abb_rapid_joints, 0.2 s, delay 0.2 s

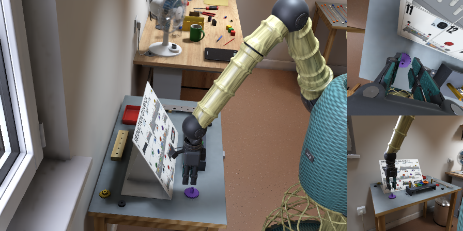R joints 148 -14 12 112 8 -35 22, 656 -32 82, -1 0 -100, -20 -98 1, 28. Torso joints 453. Camera 1021 1069 1123, -21 -81 -55, -98 21 7
MoveAbsJ [148.3,-13.6,12.3,112.3,8.4,-34.7,22.3], vmax, fine, tool0;
g_MoveTo 28.1;
Set_torso [453.4];

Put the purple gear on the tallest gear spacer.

MoveAbsJ [146.7,-12.5,13.2,112.4,5.6,-32.8,24.8], vmax, fine, tool0;
